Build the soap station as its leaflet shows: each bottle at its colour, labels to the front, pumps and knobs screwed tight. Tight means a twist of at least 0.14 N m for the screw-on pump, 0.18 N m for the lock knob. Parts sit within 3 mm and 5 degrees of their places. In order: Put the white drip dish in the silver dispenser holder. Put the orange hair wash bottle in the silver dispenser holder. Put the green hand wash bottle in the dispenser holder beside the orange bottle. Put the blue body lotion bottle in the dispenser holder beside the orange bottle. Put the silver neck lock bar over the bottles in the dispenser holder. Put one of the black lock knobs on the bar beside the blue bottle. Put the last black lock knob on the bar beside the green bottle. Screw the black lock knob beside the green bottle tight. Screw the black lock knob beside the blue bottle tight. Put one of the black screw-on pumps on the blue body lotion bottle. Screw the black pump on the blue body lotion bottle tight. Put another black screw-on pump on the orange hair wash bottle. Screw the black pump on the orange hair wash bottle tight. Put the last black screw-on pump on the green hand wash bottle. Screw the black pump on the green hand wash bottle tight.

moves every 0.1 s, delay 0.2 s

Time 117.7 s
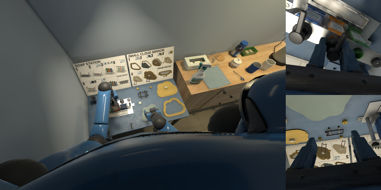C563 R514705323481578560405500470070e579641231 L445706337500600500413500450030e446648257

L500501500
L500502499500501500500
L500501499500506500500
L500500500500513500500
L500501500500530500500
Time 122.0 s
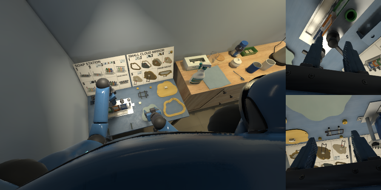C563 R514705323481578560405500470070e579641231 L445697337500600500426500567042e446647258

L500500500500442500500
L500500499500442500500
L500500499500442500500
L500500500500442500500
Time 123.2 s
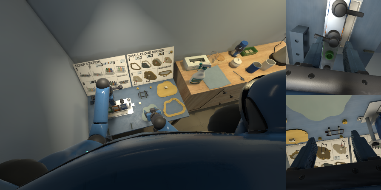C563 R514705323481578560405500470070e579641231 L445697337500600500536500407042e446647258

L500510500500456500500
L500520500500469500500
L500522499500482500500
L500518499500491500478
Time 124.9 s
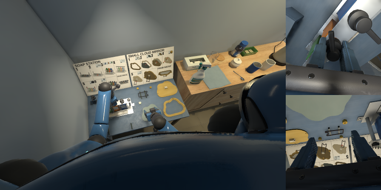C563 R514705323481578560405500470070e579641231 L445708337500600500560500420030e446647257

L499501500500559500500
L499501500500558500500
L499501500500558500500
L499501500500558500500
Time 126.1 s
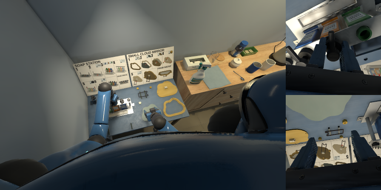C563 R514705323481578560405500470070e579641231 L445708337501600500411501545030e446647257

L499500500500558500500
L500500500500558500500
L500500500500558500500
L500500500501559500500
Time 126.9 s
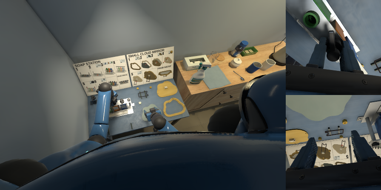C563 R514705323481578560405500470070e579641231 L445708337500600500563500578030e446647257

L500500500500535500512
L500500500500513500500
L500500499500503500500
hold
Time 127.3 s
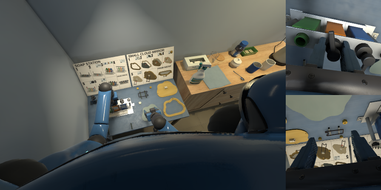C563 R514705323481578560405500470070e579641231 L445708337500600500597500526032e446647257

L500500500
hold
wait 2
L500493500500497500500
L500485500500493500500
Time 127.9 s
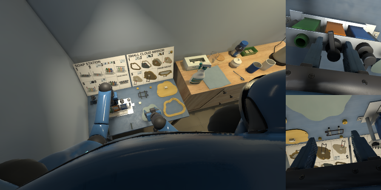C563 R514705323481578560405500470070e579641231 L445709337500600500597500523042e446647257

L500479500500485500500
L500477500500476500500
L500483500500461500500
L500491500500448500500
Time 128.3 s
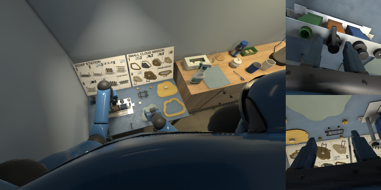C563 R514705323481578560405500470070e579641231 L445703337500600500594500535042e446647257

L500497500499443500500
L500499500499442500500
L500500500500442500500
L500500500500442500500
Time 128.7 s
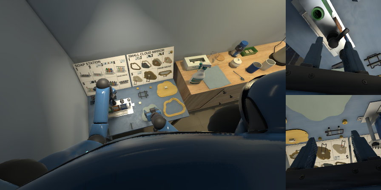C563 R514705323481578560405500470070e579641231 L445698337500600500537500593042e446647258

L500500500500442500500
L500500500500442500500
L500500500500441500500
L500500500500442500500
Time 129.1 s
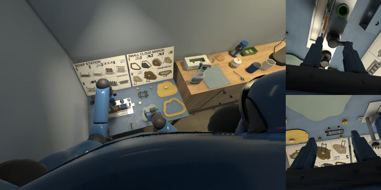C563 R514705323481578560405500470070e579641231 L445698337500600500451500587042e446647258

L500500500500442500500
L500499499499442500500
L500499499499442500500
L500502500500444500500
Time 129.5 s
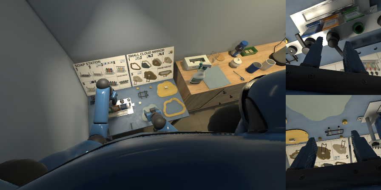C563 R514705323481578560405500470070e579641231 L445698337500600500401500516042e446647258

L500511500500455500500
L500519500500469500500
L500521500500482500500
L500519500500491500478
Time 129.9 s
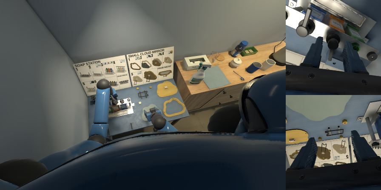C563 R514705323481578560405500470070e579641231 L445700337500600500414500449042e446647258

L500512500500496500500
L500505500
L500501500501500500500
hold
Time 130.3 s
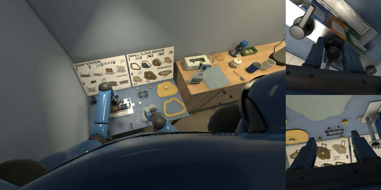C563 R514705323481578560405500470070e579641231 L445708337500600499425500434032e446647258

hold
L500501500500500500500
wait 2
L500501500500524500500
L500501500500548500500
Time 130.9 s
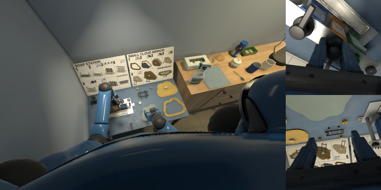C563 R514705323481578560405500470070e579641231 L445708337500600500425500434030e446647258

L500501499500556500500
L500501499500557500500
L499501499500557500500
L499501499500557500500
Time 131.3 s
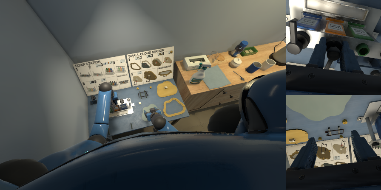C563 R514705323481578560405500470070e579641231 L445708337500600500401500485030e446647258

L499501499500557500500
L500501500499556500500
L499501500499556500500
L499501499500557500500
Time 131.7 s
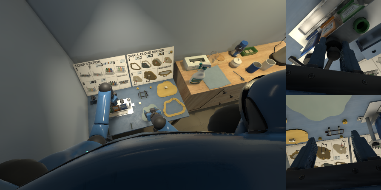C563 R514705323481578560405500470070e579641231 L445708337500600500425500566030e446648257

L499501499500557500500
L499501500500557500500
L499501500500557500500
L499501500500555501500
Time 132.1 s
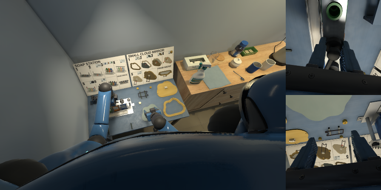C563 R514705323481578560405500470070e579641231 L445709337500600500502500600030e446648257

L499501500500549501500
L499501500499541500500
L499501500499534500500
L499501500500527501500
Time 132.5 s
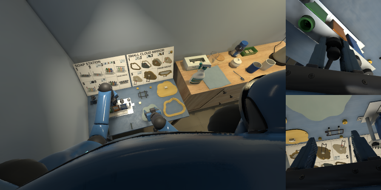C563 R514705323481578560405500470070e579641231 L445709337500600500574499567030e446648257

L499501500500516501500
L499501500500506500500
hold
hold
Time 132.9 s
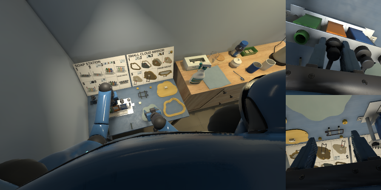C563 R514705323481578560405500470070e579641231 L445709337500600500594500534031e446647257

R500499500 L500500500500500500500
hold
R500500500
hold
L500500500500500500515
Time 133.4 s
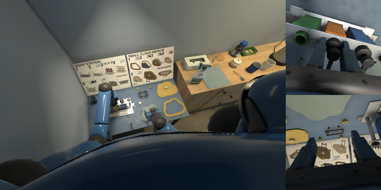C563 R514705323481578560405500470070e579641231 L445709337500600500594500533031e446647257

L500500500500500500512
hold
hold
L500494500
L500481500500501500500
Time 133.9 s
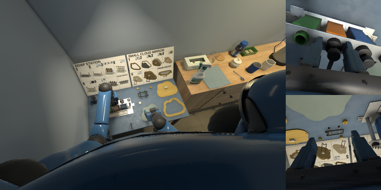C563 R514705323481578560405500470070e579641231 L445709337500600500594500533046e446647257

L500473500500499500500
L500475500500493500500
L498481501500483500500
L494489503500466500500
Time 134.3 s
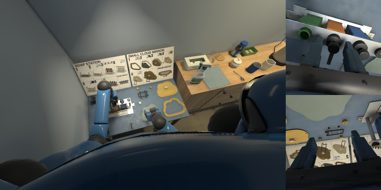C563 R514705323481578560405500470070e579641231 L445702337500600500594500533043e446647257

L489496505499452500504
L482500508499447500500
L476502510500445500500
L470504512500445500500
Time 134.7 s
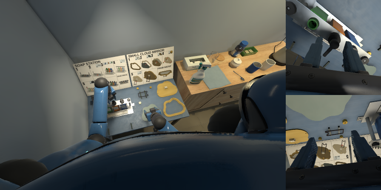C563 R514705323481578560405500470070e579641231 L442696338500600500568500573043e446647259

L467506514500446501500
L465509514500446501500
L464510513500445500500
L464509512500445500500
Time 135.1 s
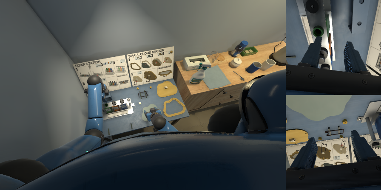C563 R514705323481578560405500470070e579641231 L430698344500600500491500600047e442645265

L464508511500446500500
L463508510500446501500
L464507509500446501500
L468506509500445501500
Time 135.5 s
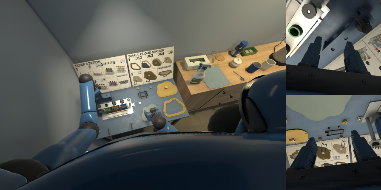C563 R514705323481578560405500470070e579641231 L414703349501600500420501560047e435641272

L474506508500447500500
L483505505500454500500
L491503502500466501500
L497501501501483501500
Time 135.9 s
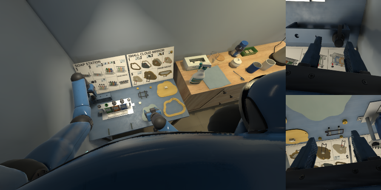C563 R515705323481578560405500470070e579641231 L399706353501600499402501481047e428636280

hold
L501499499500500500500
hold
hold
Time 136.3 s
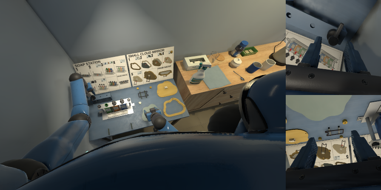C563 R514705323481578560405500470070e579641231 L397707353500600500412500452047e427635280

L500516500500500500496
L500531500500500500495
L500530500
L500520500500500500505
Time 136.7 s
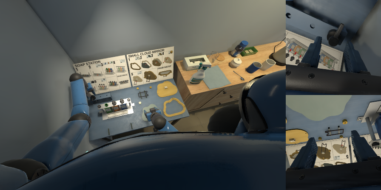C563 R514705323481578560405500470070e579641231 L397709353500600500412500452047e427635281

L500510500
hold
hold
L500499500500501500478
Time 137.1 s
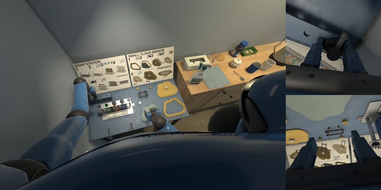C563 R515705323481578560405500470070e579641231 L397719353500600499412500452042e426632284

hold
hold
hold
hold
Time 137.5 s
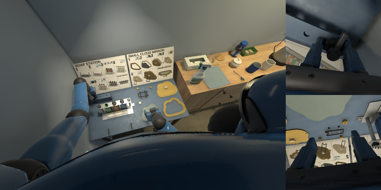C563 R514705323481578560405500470070e579641231 L397719353500600499412500452042e425632285

hold
hold
hold
L500490500
L500479500
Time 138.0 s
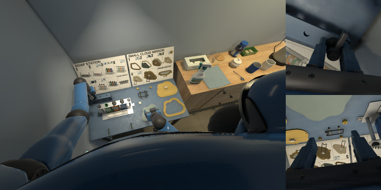C563 R514705323481578560405500470070e579641231 L397719353500600499412500452030e426632285

L500473499
L501471499
L501472499
L504476498
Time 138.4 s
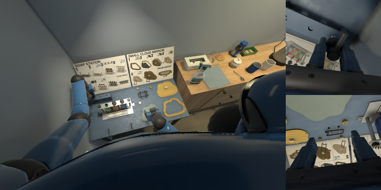C563 R514705323481578560405500470070e579641231 L397710353500600500412500452030e427634281

L513477492500499500500
L524477485
L536475478
L544474473
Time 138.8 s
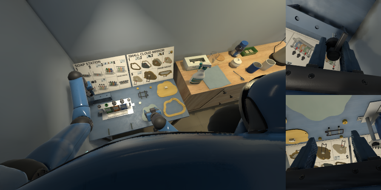C563 R515705323481578560405500470070e579641231 L400700352500600500412500452030e429637277

L548479470
L547486471
L537495476
L525501484
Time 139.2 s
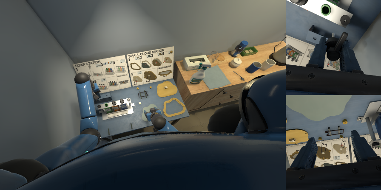C563 R514705323481578560405500470070e579641231 L420689340499600501412500452030e438645265

L513502492
L504501498
hold
hold
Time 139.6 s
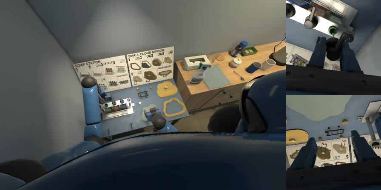C563 R514705323481578560405500470070e579641231 L430688334500600500412500452030e443648257

L501508500
L502517499
L501523499
L500525500
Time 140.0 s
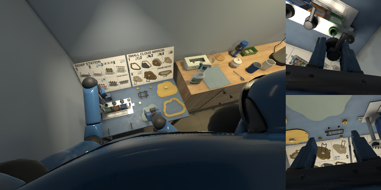C563 R514705323481578560405500470070e579641231 L430691333500600500412500452030e443648257

L500523500
L500520500
L500515500
L500510500
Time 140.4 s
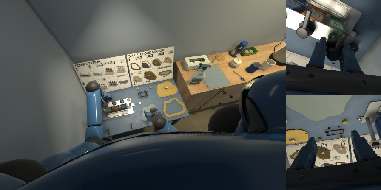C563 R514705323481578560405500470070e579641231 L430701333500600499412500452030e443648255

L500506500
L500504500
L500503500
L500502500
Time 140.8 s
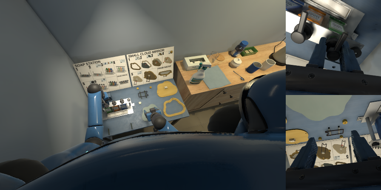C563 R514705323481578560405500470070e579641231 L430706333500600500412500452030e443648255

L500501500
hold
hold
L500501500
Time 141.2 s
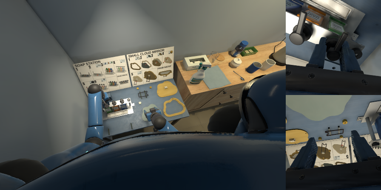C563 R514705323481578560405500470070e579641231 L430707333500600500412500452030e443648255

L500502500
L500501500500505500500
L500501500500513500500
L500501499500529500500
L500501499500544500500
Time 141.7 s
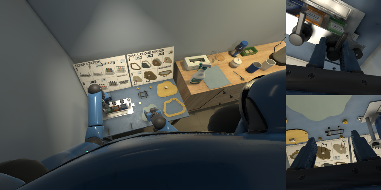C563 R514705323481578560405500470070e579641231 L430707334500600500411500454030e443648255

L500501500500550500500
L500501500500552500500
L500501499500552500500
L500501499500551500500
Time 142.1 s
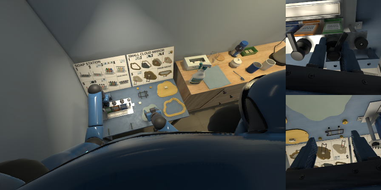C563 R514705323481578560405500470070e579641231 L430707334500600500401500511030e443648255

L500501500500551500500
L499501500500552500500
L499501500500552500500
L500501500500551500500
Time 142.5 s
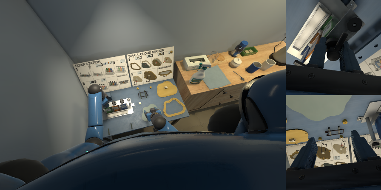C563 R514705323481578560405500470070e579641231 L430707333500600500438500578030e443648255

L500501500500551500500
L500501500500551500500
L500501500500551500500
L499501500500551500500
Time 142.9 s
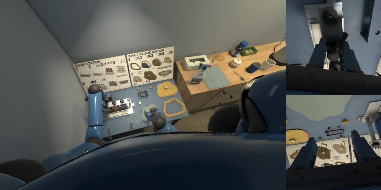C563 R514705323481578560405500470070e579641231 L430707334500600500512500599030e443648255

L499501500500552500500
L500501500500548500515
L500501500500530500512
L500501500500512500500
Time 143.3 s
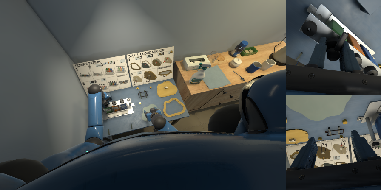C563 R514705323481578560405500470070e579641231 L430708334500600500579500562030e443648255

L500500501500503500500
hold
hold
hold
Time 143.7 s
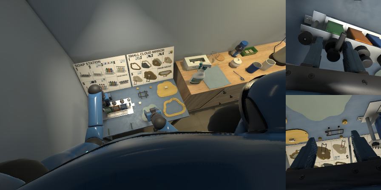C563 R515705323481578560405500470070e579641231 L430708333500600500593500537042e443648255

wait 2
L500493499500497500500
L500486499500493500500
L500479500500486500500
L500477500500476500500
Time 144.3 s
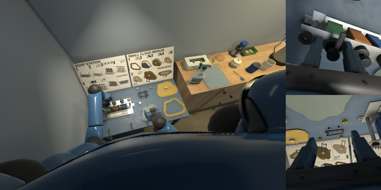C563 R514705323481578560405500470070e579641231 L430707333500600500592500539042e443648254

L500483500500461500500
L500492500500448500500
L500497500500443500500
L500499500500442500500
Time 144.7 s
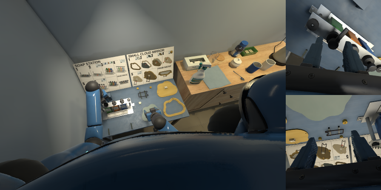C563 R514705323481578560405500470070e579641231 L430699333500600500577500564042e443648255

L500500500500442500500
L500500500500442500500
L500500500500442500500
L500500500500442499500
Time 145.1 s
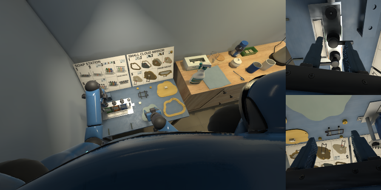C563 R514705323481578560405500470070e579641231 L430697333500600500490500599042e443648255

L500499500500442499500
L500499500500442500500
L500500500500442500500
L500500500500442500500
